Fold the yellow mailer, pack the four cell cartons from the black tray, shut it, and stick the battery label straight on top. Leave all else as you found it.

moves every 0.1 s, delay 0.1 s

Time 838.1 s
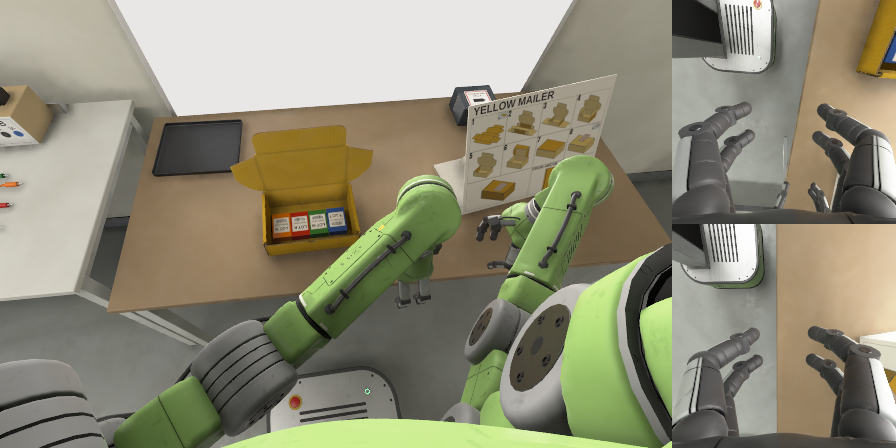C560 R589669330482598498486500599053t518466647i518535646m482534646r482465647e557612267 L532654308504600500478501598072t519544646i518456646m482456646r482544646e472605258

R482490512501500504500t500505499i500494499m500494499r500506499 L479494512500482500500t500495500i500507500m500507500r500493500
R483490511501500504500t500502500i500498500m500498500r500502500e501499507 L479495512499482501500t500498500i500502500m500502500r500498500
R484489511501500504500 L480494512499482501500t500494500i500509500m500509500r500491500
R485489510501499504500 L480494512500482501500t500499500i500499500m500499500r500501500
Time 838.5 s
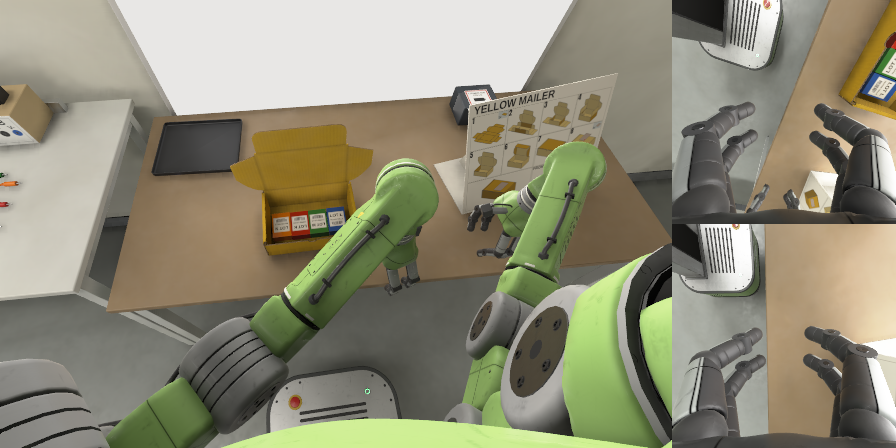C560 R583665335478598499486498599047t518468646i518531646m482531646r482469646e558610269 L524651313504600500457502590065t519541646i518460646m482460646r482540646e470605258

R484488511501499504500e501497507 L480494512500483501500i500499500
R484488511501500504500t500501500i500499500m500499500r500501500 L479494513500483500500t500501500i500498500m500497500r500502500
R483488512501500504500 L479495512500482500500m500499500
R483488512501500504500i500500501 L480495512500482501500t500499500i500501500m500501500r500499500
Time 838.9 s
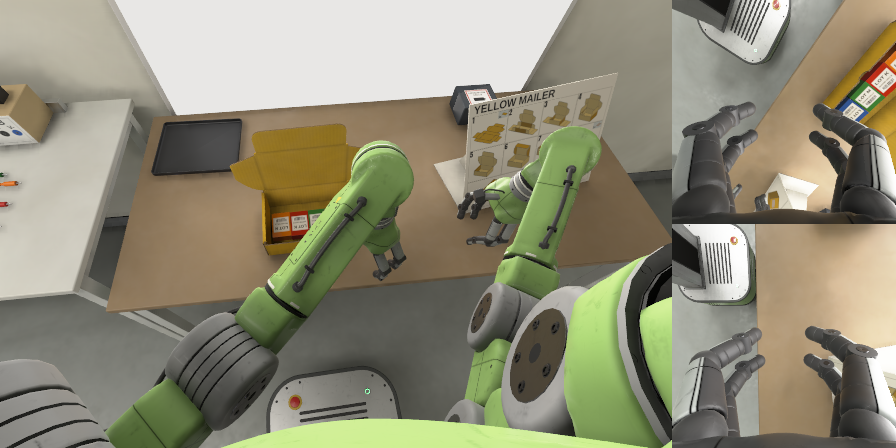C560 R576659340472596500486496599047t518468647i518531646m482531646r482469647e558607272 L515649319503600500432502574063t519540646i518460646m482460646r482540646e466602259

R483488512502500504500t500504499i500494499m500494499r500506499 L480494512499483501500
R483489511501500504500t500501500i500499500m500499500r500501500 L479494513499483501500t500498500m500502500r500498500
R483489511501500504500t500504499i500494499m500495499r500506499 L479494513500482501500t500496500i500506500m500506500r500493500
R483488512501500504500t501500500i500500501m500500501r500501500 L479494512500482501500t500498500i500502500m500502500r500498500
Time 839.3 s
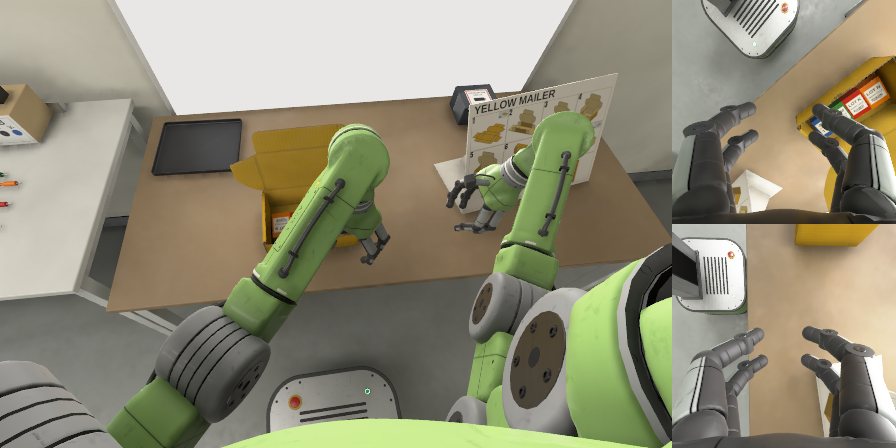C560 R570655345467594501486494599042t518471646i518529646m482528646r482472646e558605274 L508647324502600500417502556061t519538646i518461646m482461646r482538646e465600261

R484488511501500504500i500501500m500501500r500499500 L478494512500483501500t500494499i500508499m500508499r500493499
R484487511502500504500t500499501 L478494512500483500500t500499500i500500501m500500501r500501500
R484488511502499504500i500501500m500501500 L479494512500482500500t500501500i500499500m500499500
R485487510501499504500r500500501 L479493512500482501500t500502501i500498501m500498501r500502501
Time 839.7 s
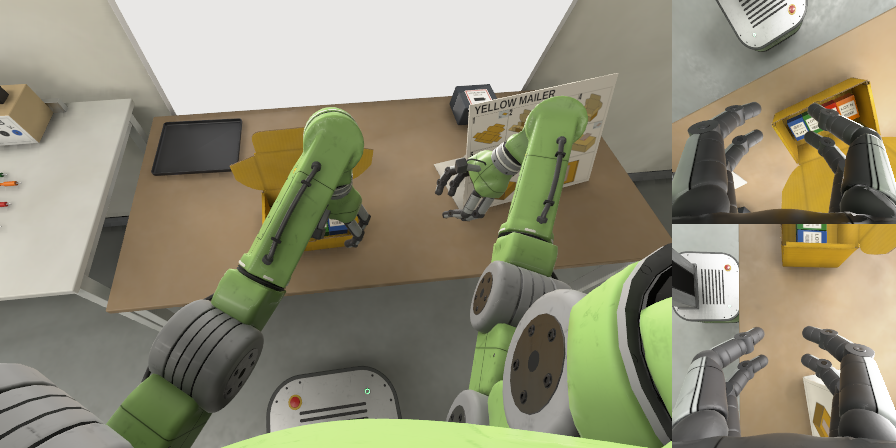C560 R563651350462592503486491599042t519471647i518529646m482529646r482472646e558602277 L499644330502600500406502533052t519534646i518466647m482466647r482534646e463600263

R485488510501499504500t500501499m500499500 L480494512500483501500
R485488510501500504500m500500501 L480495512500483501500m500501500
R485488510501500504500t500501500i500499500m500499500r500501500 L479495512500482501500t500495499i500507499m500507499r500493499
R485487510501500504500t500499500 L479494512499482500500t500498500i500502500m500502500r500498500
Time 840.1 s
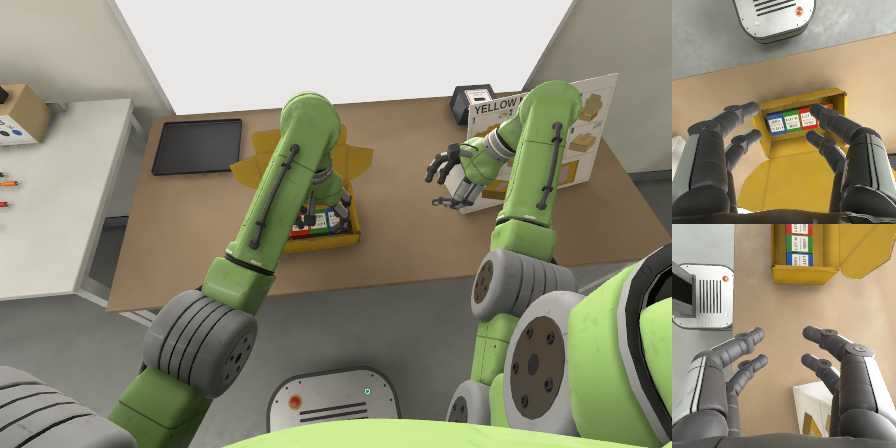C560 R556646355457590503486490598041t518472646i518529646m482529647r482472647e558600280 L490642335501600500400501508055t519536647i518465647m482465647r482535647e461598266

R485488510501499504500t500503500i500494499m500494499r500507498 L481494509498483498500t500495499i500507499m500507499r500493499
R485488510501499504500t500501500i500499500m500499500r500501499 L483494507498483497500t500501500i500499500m500499500r500501500
R484488510501500504500t500504500i500494499m500494499r500506499 L484494506498482497500t500501500m500498500
R484488510501500504500t500500501i500501501m500501501r500498501 L484494507498482496500t500501500m500497500
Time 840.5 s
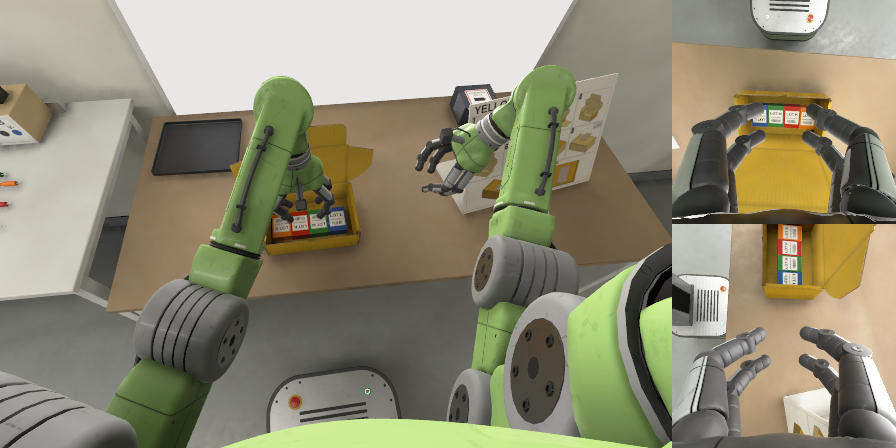C560 R550641360452587504485488598037t518473646i518526646m482526646r482475646e558597284 L483640339504600497402504482047t519532646i518469646m482469646r482531646e459596269

R484488509501500504500 L483494506497482496500
R484487509501499504500t500499500 L484493506497482496500i500501500m500501500r500499500
R484487509501499504500i500501500m500501500 L485493507497483496500t500499500i500501500m500501500r500499500
R484486509501500504500 L485493507498483496500
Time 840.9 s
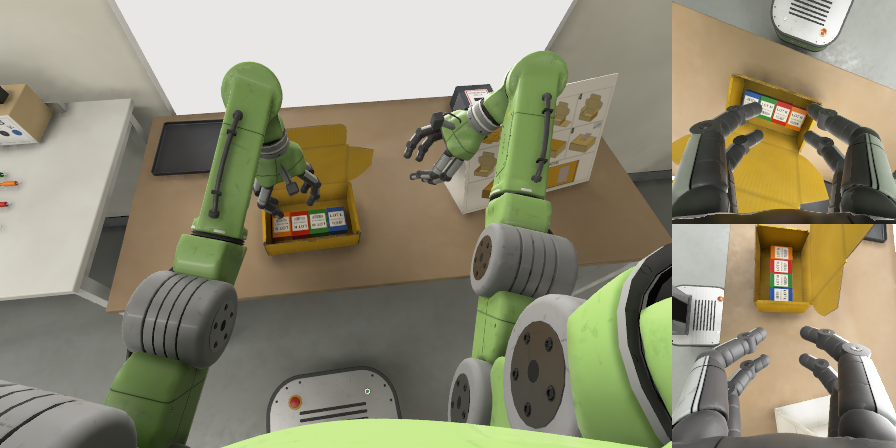C560 R543636364447585504485486598037t518474647i518526647m482526647r482474647e557594287 L476637343511599495410508456049t519533646i518468646m482468646r482532646e456594271

R485487509501500504500 L484493507498482497500t500496500i500506499m500506499r500494499
R485487510501499504500t500501500i500499500m500499500r500501500 L484492506497482496500t500499500i500501500m500501500r500499500
R485487510501499504500 L484493506497482496500t500496499i500506499m500506499r500494499
R485487510501500504500 L484494506497482496500t500500501i500498501m500499501r500501501
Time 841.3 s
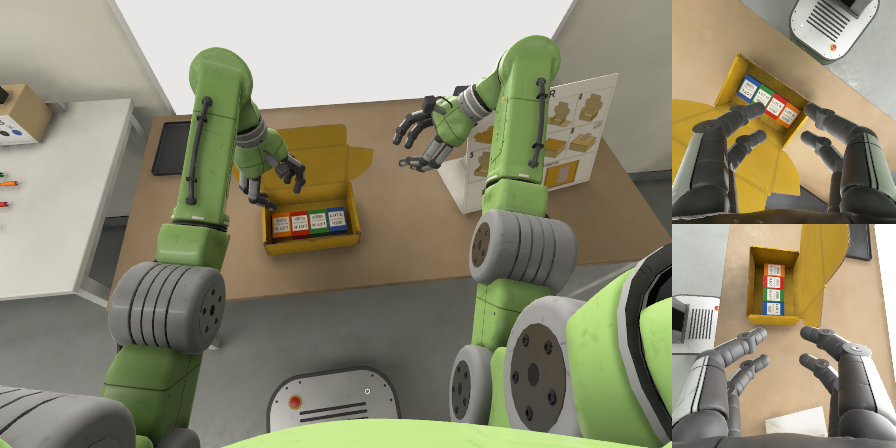C560 R537631369442581504485485598036t518474647i518526647m482526647r482474647e557592291 L470635346518598495425510434043t519530646i518471646m482471646r482529646e453592274

R484487510501500504500 L485494506498482496500t500501501
R484488510501500504500 L484494506498482496500t500501501i500498501
R485492509500500504500 L484493506497483496500m500499500r500501500
R486497508500499504500i500499500m500498500r500501500 L484493506497483496500t500499500
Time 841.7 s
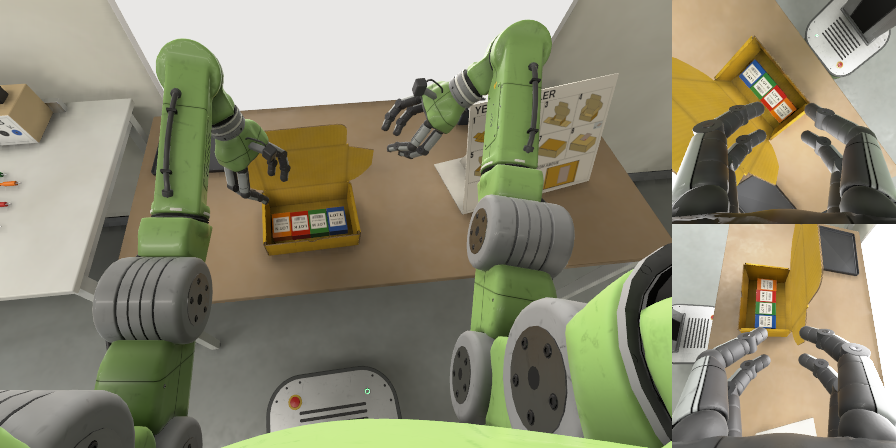C560 R531626374437578505486483598035t518474647i518525647m482525647r482475647e556590295 L464632349525597497446511416044t519530647i518470647m482470647r482530647e449590275

R486498508500499503500t500501500m500499500 L485493506497482497500
R486498508500500503500 L485493506498482497500t500498499i500502499m500502499r500498499
R487498508500500503500 L485493506498482496500t500499500i500501500m500501500r500499500
R487499508500500504500 L484493505498482496500i500501500
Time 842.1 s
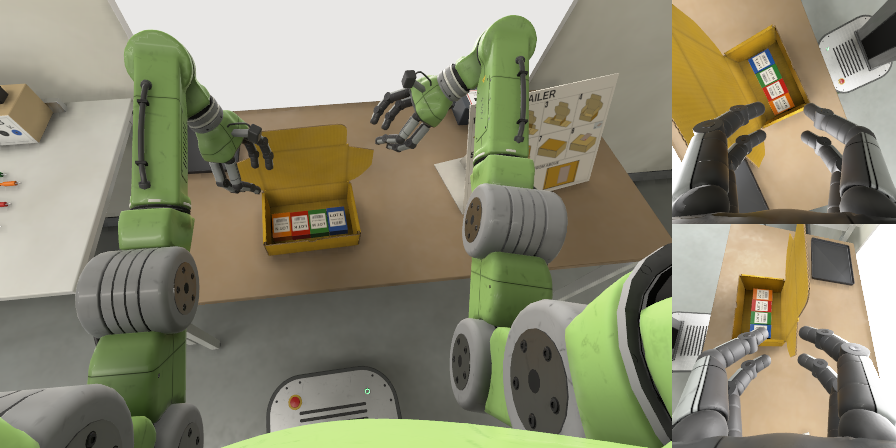C560 R525625378434575503486483598033t518475647i518525647m482524647r482476647e555589299 L458629352531595500470510405041t519529646i518471647m482471646r482529646e446588277

R486498508500500504500 L484494504497482496500m500501500
R486498508500500503500 L485494505497483496500t500499500m500501500
R487498508500499503500 L486493506498483496500i500501500r500499500
R487499507500499503500 L485493506498482496500
